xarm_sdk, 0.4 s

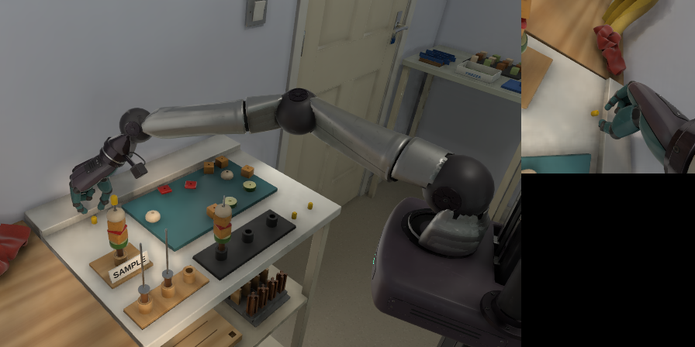R 797 122 40, 14 -10 -99, 60 80 0, 11, tips 15 28 124, 15 65 125, 6 44 74, -10 40 66, -22 39 60. Camera 158 738 710, 29 -78 -55, -91 -40 9
arm.set_servo_cartesian([797.0, 121.9, 39.9, 179.9, 9.8, 143.5])
arm.set_gripper_position(101)
arm.move_thumb(15.1, 28.0, 124.1)
arm.move_index(15.2, 65.0, 125.4)
arm.move_middle(6.5, 43.8, 74.4)
arm.move_ring(-10.0, 40.0, 65.9)
arm.move_little(-21.7, 39.0, 59.7)

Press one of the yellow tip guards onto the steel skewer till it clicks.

arm.set_servo_cartesian([794.5, 125.0, 34.6, 180.1, 10.0, 143.5])
arm.set_gripper_position(106)
arm.move_thumb(14.4, 27.6, 124.5)
arm.move_index(14.8, 65.1, 125.5)
arm.move_middle(6.4, 44.0, 73.8)
arm.move_ring(-10.0, 40.1, 65.9)
arm.move_little(-21.5, 39.0, 59.8)
